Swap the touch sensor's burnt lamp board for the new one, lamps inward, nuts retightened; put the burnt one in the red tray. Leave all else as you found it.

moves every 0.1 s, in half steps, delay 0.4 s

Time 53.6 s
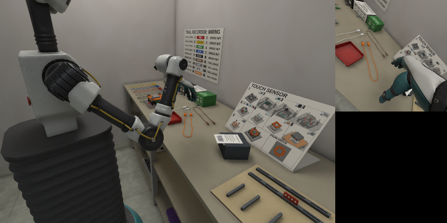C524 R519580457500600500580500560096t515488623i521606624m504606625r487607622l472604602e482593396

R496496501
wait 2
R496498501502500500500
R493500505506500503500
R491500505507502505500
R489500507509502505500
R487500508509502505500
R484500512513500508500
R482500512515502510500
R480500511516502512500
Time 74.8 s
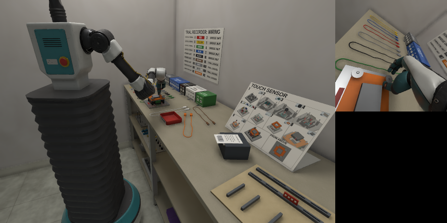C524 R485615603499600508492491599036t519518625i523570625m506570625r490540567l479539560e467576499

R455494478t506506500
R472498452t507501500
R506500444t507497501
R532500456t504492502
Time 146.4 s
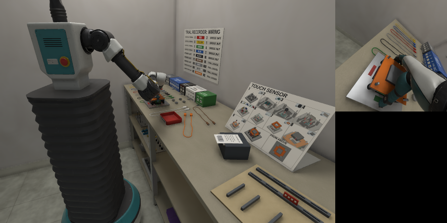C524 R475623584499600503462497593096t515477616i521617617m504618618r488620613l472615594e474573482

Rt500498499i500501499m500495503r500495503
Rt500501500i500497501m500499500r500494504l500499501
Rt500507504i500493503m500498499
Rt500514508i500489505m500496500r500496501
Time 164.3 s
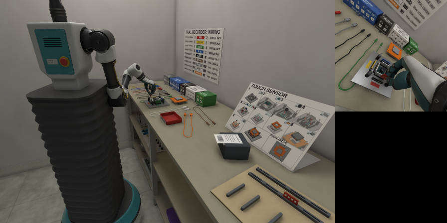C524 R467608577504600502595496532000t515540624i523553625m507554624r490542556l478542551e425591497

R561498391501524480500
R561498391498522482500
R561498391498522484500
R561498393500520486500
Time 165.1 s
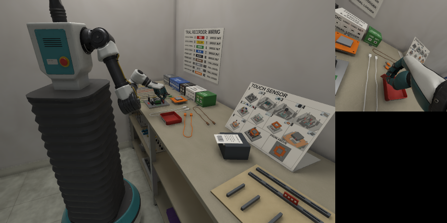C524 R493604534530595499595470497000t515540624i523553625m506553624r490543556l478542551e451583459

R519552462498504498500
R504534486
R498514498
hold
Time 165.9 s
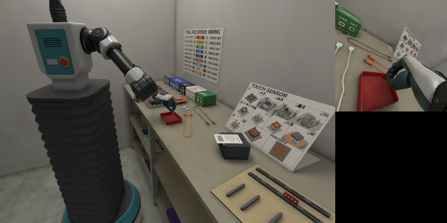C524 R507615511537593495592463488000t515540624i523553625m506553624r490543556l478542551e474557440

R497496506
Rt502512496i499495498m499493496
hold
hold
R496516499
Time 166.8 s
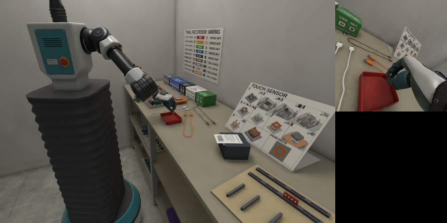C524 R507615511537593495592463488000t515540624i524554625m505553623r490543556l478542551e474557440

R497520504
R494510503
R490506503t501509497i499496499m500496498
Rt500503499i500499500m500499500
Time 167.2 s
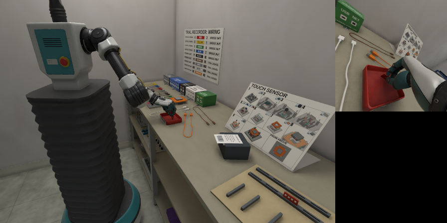C524 R507625511537593495592463488000t515540624i524554625m505553623r490543556l478542551e463566439

R496504501t500499500i500501500m500501500
Rt500497500i500503500m500503500
R498502500500502500500t500496500i500505500m500505501
Rt500494500i500509500m500509502r500498504l501499504
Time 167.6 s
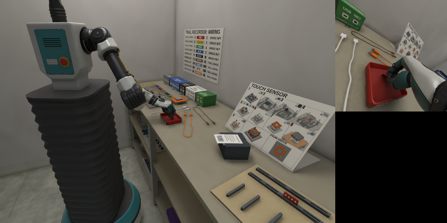C524 R505626511537593495592462488000t515539624i524554626m505553623r490543556l478542551e461568439

Ri500507500m501506502r500499503l500499503
Rt500497500i500503500r500498507l501498505
Rr500499504l500499503
hold
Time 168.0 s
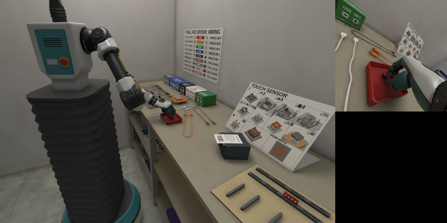C524 R505627511537593495592463488007t515535624i524558626m505557624r490543556l478542551e460568439

Rr500500502l500500502
Rr500500502
Rr500500502l501500502
Rr500500502l501500502
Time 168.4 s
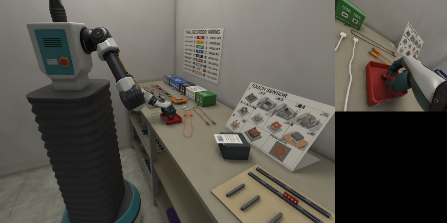C524 R505627511537593495592463487016t515531624i524563626m506562625r490540562l478540556e460569439

R500478502t500502500i500498500m500499500
R500446502t500507499i499496499m500497499r500500499l501500500
R498418516500498502500t500502500i500498500m500499500r500500501l500500501
R495406536501496506500t500506498i500496499m500496499r500500499l500500499
R492410561501492510500t500501500i500499500m500499500r500500501l500500501
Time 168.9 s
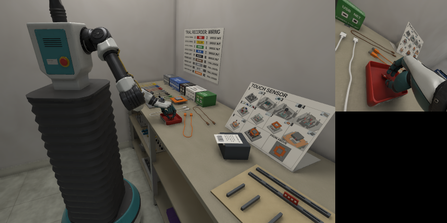C524 R505627511537593495592463487016t515531624i524562626m506562625r490540565l479539559e461568439

R485432591500488516500t500498501i500501500m500500501
R484456615501486524500
R483478627500482530500
R484490629499478534500
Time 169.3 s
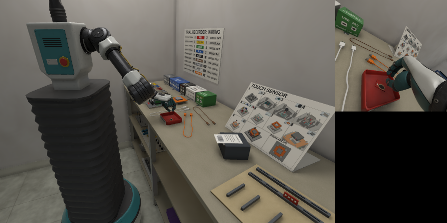C524 R505611515535594497593465489006t515537623i524558625m506559625r490540565l479539559e478555444

R483496621499476536500
R489496597500478532500
R492498555502488518500
R495498522
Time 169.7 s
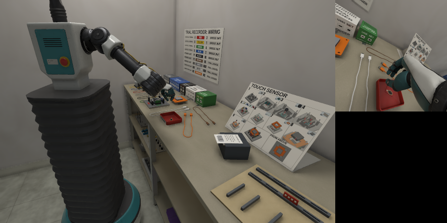C524 R502604534521598499598479497010t515534624i524560625m506560626r490540566l479539560e482558455

hold
R496496499500500500500
R498498500
hold
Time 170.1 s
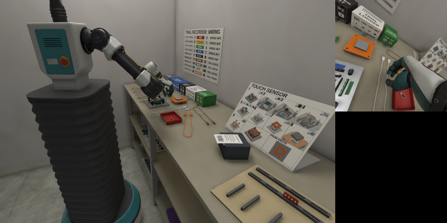C524 R499604553500600500599500511011t515534624i524560625m506560626r490540566l479539560e480566470

hold
B498499498
B492496492
B485492485
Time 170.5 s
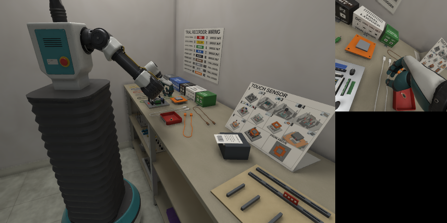C524 R499603553500600500599500511011t515534624i524560625m506560626r490540566l479539560e480566470

B478488478
B471486471
B466483466
B462481462
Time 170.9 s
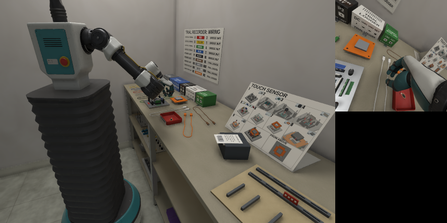C524 R501604550500600499600500509011t515534624i524560625m506560626r490540566l479539560e482565464

B459480460
B457480458
B457479457
B458480458
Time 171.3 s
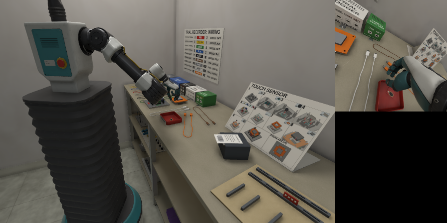C524 R511604528500600500600500502011t515534624i524560625m506560626r490540566l479539560e485565447

B461481461
B466483466
B470485470
B476488476
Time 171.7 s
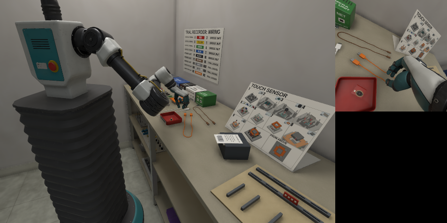C524 R523604488500600500599500488011t515534624i524560625m506560626r490540566l479539560e486565408

B483491483
B490494490
B496497495
B498496495
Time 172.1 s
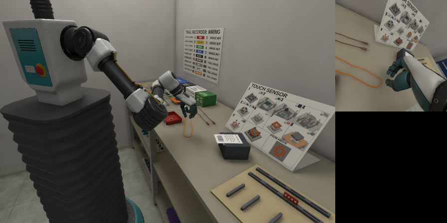C524 R529603458500600500598500479011t515534624i524560625m506560626r490540566l479539560e484566385

B496492491
B493486486
B489480480
B487475475
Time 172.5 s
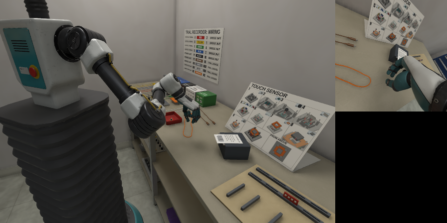C524 R530603450500600500597500476011t515534624i524560625m506560626r490540566l479539560e483566380

B484471470
B482468467
B481466465
B481465463
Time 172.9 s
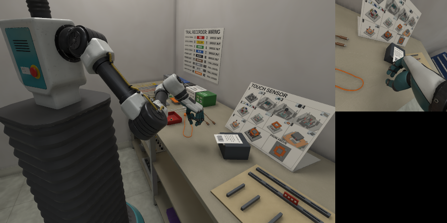C524 R535604441500600500596500472011t515534624i524560625m506560626r490540566l479539560e486565371

B480464462
B480465462
B481466464
B482468467
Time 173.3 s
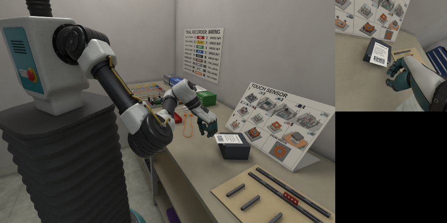C524 R545604411500600500592500462011t515534624i524560625m506560626r490540566l479539560e489565344

B483470469
B485473472
B488478477
B491483482
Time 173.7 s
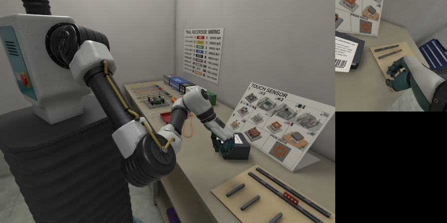C524 R553604380500600500588500452011t515534624i524560625m506560626r490540566l479539560e489565320

B494488488
B497494493
hold
hold
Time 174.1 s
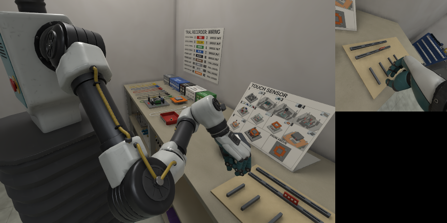C524 R555604359500600500584500446011t515534624i524560625m506560626r490540566l479539560e488566307

hold
hold
hold
hold
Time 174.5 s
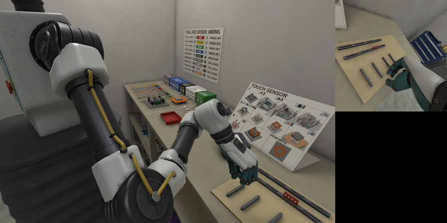C524 R556603353500600500583500444011t515534624i524560625m506560626r490540566l479539560e487566302

hold
hold
hold
R522498503500486500500
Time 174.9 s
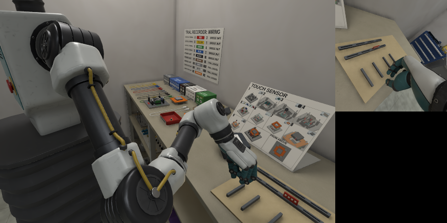C524 R556604353500600500583500444011t515534624i524560625m506560626r490540566l479539560e487565302

R550498501500468500500
R585498500500448500500
R603500500500434500500
R611498503500428500500
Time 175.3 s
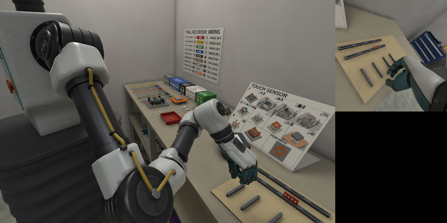C524 R556604353500600500583500444011t515534624i524560625m506560626r490540566l479539560e488564301

R611496503500428500500
R600498504502436498500
R589506502503444496500
R579514501503448496500
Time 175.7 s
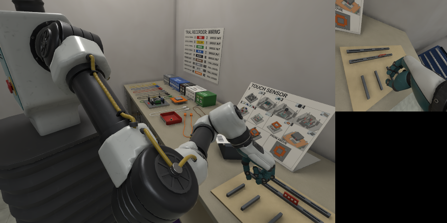C524 R570604353499600500596500472011t515534624i524560625m506560626r490540566l479539560e498548295

R566528501500448498500
R550546501500450498500
R534554505500456498500
R516542504500474498500
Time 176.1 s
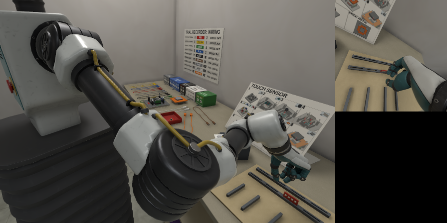C524 R590605353499600499599501516011t515534624i524560625m506560626r490540566l479539560e503546298

R503522505
hold
R496500501
hold
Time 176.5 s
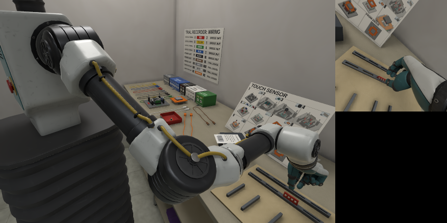C524 R602613352499600500588501548011t515534624i524560625m506560626r490540566l479539560e506556311

hold
hold
hold
hold
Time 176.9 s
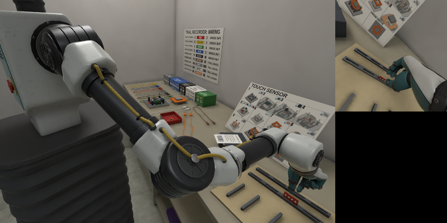C524 R602616353500600500586500552011t515534624i524560625m506560626r490540566l479539560e506558314

R496494499
hold
R496494499
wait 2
R498514502
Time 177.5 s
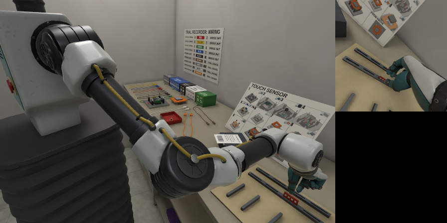C524 R602616353500600500586500551011t515534624i524560625m506560626r490540566l479539560e506558314

R496530501
R496534501502500500500
R498522502
R498514500
R498510502
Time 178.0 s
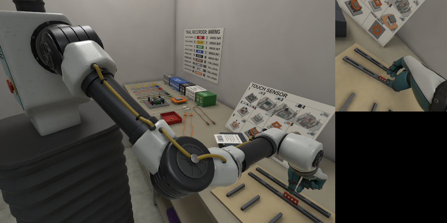C524 R602617353500600500586500551011t515534624i524560625m506560626r490540566l479539560e506558314

R498506500
hold
hold
R496496501
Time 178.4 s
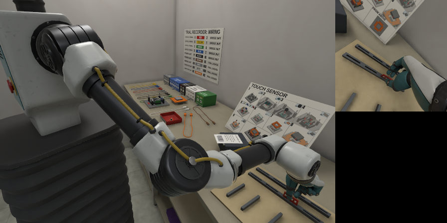C524 R602623353500600501586500552011t515534624i524560625m506560626r490540566l479539560e506561317

Rt500505500i500496500m500494499
hold
Rt500505500i500495500m500494500
Rt500505500i500495500m500495500
Rt500500499i500495500m500500499
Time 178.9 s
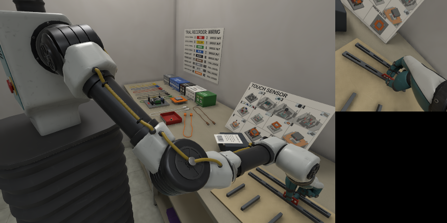C524 R602624353500600501586500551011t515534624i524560625m506560626r490540566l479539560e505562318

Rt500503499i500499500m500498499
Rt501509497i499499499m500496498r500500499l500500499
Rt501515496i499497498m499493498r500500497l500500497
R498496502t501517494i499494497m499492496l501500497
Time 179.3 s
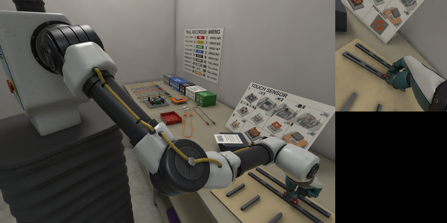C524 R602624353500600501586500551001t515538625i524555625m506554626r490540566l479539560e505562317

Rt501515494r500500497
R498492502t502514495r500500497l501501498
R498488502i498494498l501500498
R498482502r500500497l500500498
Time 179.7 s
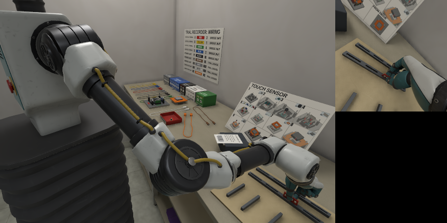C524 R602624353500600500586500551000t515540624i524554625m506554626r490540564l478539558e505562317

R498478502l500500498
R498470500r500501497l500500498
R498464502
R496462499r500501498l500501498
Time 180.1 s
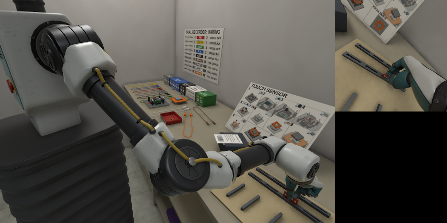C524 R602623353500600500586500552000t515540624i524554625m506553625r490540561l479540555e506561317

R496464501
R498476500
R498486502r499501499l500501499
R498494502
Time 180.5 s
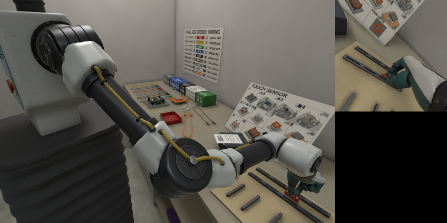C524 R602618353500600501586500551000t515540624i523554625m506553625r490541558l479540553e506558313

hold
Rt501514495r500501499
R496490501500492500500
R494478501500476500500
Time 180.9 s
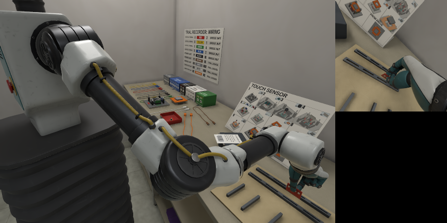C524 R602614353500600500586500551000t515540624i523554625m506553625r490542557l478541551e506556312

R488464502500456500500
R477456507500438500500
R464452511500428500500
R452456514500422500500
R441466516502422500500
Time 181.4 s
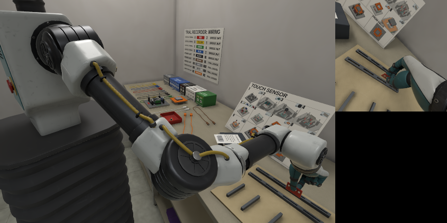C524 R602613353500600500582500557000t515540624i523554625m506553625r490543556l478542551e507555311

R435476517502422500500
R429486518500422500500
R425492520500422502500
R420496521500422502500
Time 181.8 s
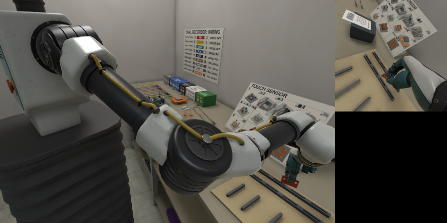C524 R595604355500600500542500591000t515540624i523554625m506553625r490543556l478542551e511544306

R414496522500422502500
R406498523500424502500
R398498524500422502500
R389498527500426502500
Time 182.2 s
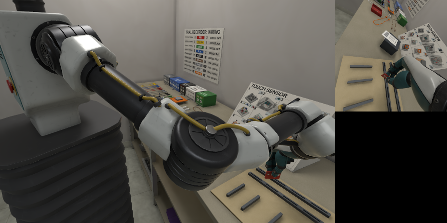C524 R583602358501600500497500600000t515540624i523554625m506553625r490543556l478542551e512543307

R385496529500434502500
R385496529500448502500
R393498528500464502500
R418498521500478502500
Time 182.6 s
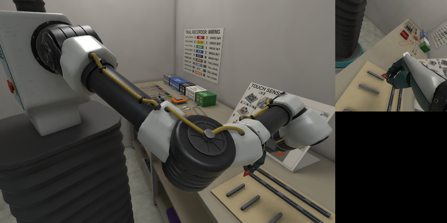C524 R565602362500600500447500585000t515540624i523554625m506553625r490543556l478542551e511545307

R456498510
hold
hold
hold
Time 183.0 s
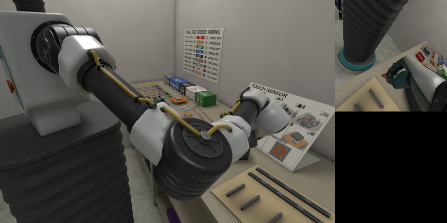C524 R544602367500600500419500559000t515540624i523554625m506553625r490543556l478542551e508543302

hold
hold
B501500502
B502500507
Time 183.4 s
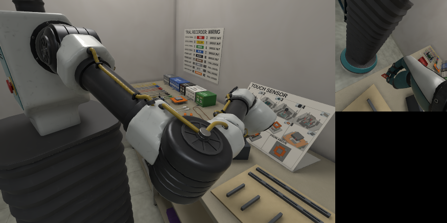C524 R538602368500600500417499556000t515540624i523554625m506553625r490543556l478542551e508542301

B504501515
B507502524
B510502532
B512502539
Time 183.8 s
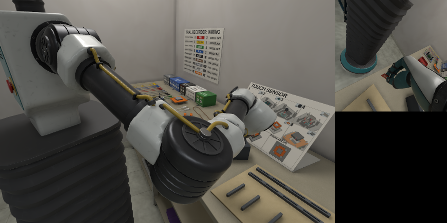C524 R538602369499600500417499556000t515540624i523554625m506553625r490543556l478542551e508542301

B514503546
B516504553
B518504560
B519505566
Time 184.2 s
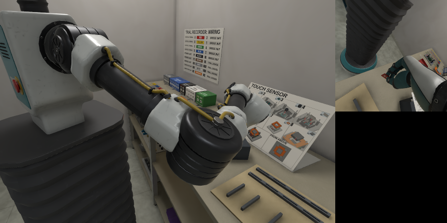C524 R541602384499600500412499547000t515540624i523554625m506553625r490543556l478542551e517542314

B521505571
B522505574
B524506579
B524506581
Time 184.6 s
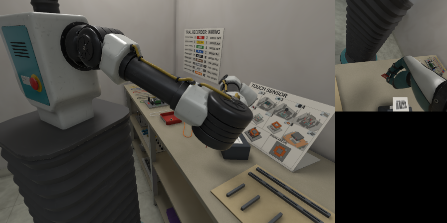C524 R542602408499600500406499534000t515540624i523554625m506553625r490543556l478542551e528542331

B525506584
B525507584
B525507584
B525506584
